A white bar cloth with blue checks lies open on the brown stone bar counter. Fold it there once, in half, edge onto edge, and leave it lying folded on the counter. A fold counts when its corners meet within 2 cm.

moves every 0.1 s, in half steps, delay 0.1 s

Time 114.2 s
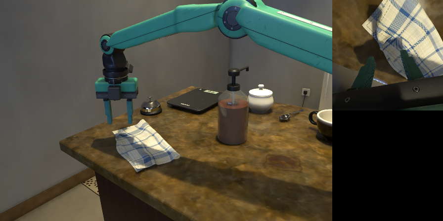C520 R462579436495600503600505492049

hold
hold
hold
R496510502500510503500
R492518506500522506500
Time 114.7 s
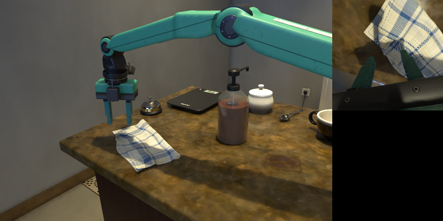C520 R461580437494600504599506488049

R492528506502530507500
R492532506502532510500
R495534503502528510500
R495536503502522507500
R499534502
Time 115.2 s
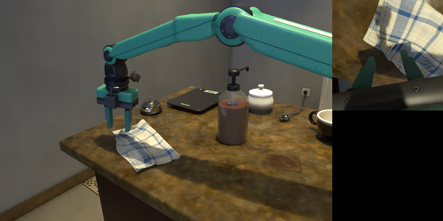C520 R459586438489599507594512467049

R499530502500506500491
R492520504500500500500
R486510507500496500487
R484504507502488501500
R485502508503482500492
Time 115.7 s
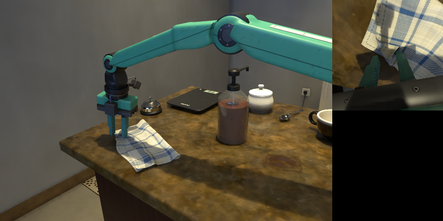C520 R458590439489599507593512466032

R488500508504474501500
R489500509506472502500
R494498508504478501500
hold
hold
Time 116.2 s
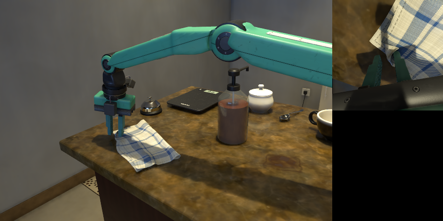C520 R456590440487599508598514483024

hold
hold
R501502496500498500494
R502502494502496501486
R504502493502494501500
R505502494500494500495
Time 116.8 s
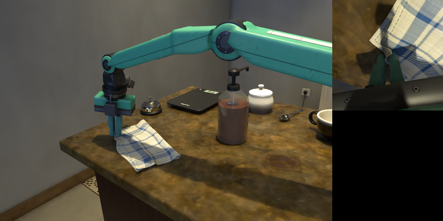C520 R456591440487599508598514485009

R505502497500496500495
R505502497
R504500498
hold
hold
